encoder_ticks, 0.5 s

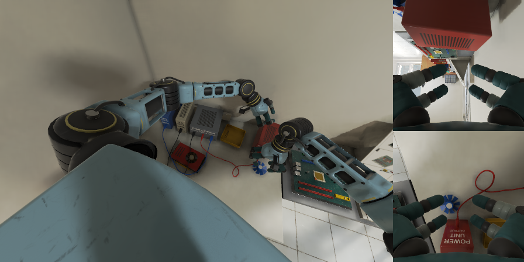R joints 68 22 -87 87 -100 91 143, 417 -59 134, -22 -5 -97, -22 98 0, 38, tips 19 -27 112, 19 27 112, -19 26 112, -19 -26 112. L joints 60 29 -71 71 96 -44 -134, 611 17 195, 29 -71 -64, 93 38 0, 32, tips 19 25 109, 19 -24 110, -19 -24 110, -19 24 109. Torso joints 803. Base. Head 40 58. Camera 107 45 688, 40 34 -85, 64 -77 0
2821,2299,1056,3043,911,3087,3673,38,19,-27,112,19,27,112,-19,26,112,-19,-26,112,2734,2375,1245,2861,3141,1552,527,32,19,25,109,19,-24,110,-19,-24,110,-19,24,109,803,0,0,2048,2503,2708

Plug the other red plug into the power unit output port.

2831,2317,1066,3082,929,3110,3691,40,19,-28,113,19,28,113,-19,28,113,-19,-28,113,2733,2376,1247,2861,3145,1548,522,34,19,25,110,19,-25,110,-19,-25,110,-19,25,110,803,0,0,2048,2503,2708
